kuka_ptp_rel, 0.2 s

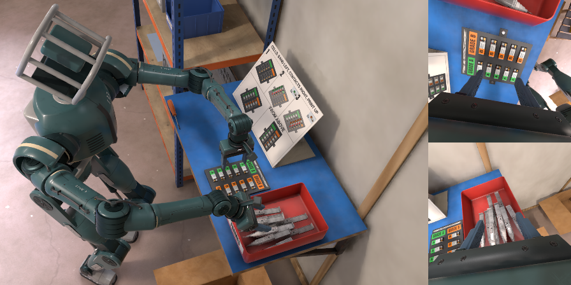R joints 103 22 -115 68 -88 29 23, 709 -71 153, 65 38 -66, 50 -87 0, 69. L joints 82 23 -71 73 78 -103 -4, 552 126 120, 0 0 -100, -78 -62 0, 69. Torso joints 373. Base. Camera 705 -771 1378, -16 60 -79, 94 32 6

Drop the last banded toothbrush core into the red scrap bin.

R: PTP_REL {A1 3.70, A2 3.12, A3 -1.47, A4 6.74, A5 -2.91, A6 0.43, A7 5.03}
R: GRIP(78.5)
L: PTP_REL {A1 3.50, A2 3.24, A3 -2.84, A4 5.83, A5 5.15, A6 -0.15, A7 3.84}
L: GRIP(77.7)
SET_torso({t1 -4.3})
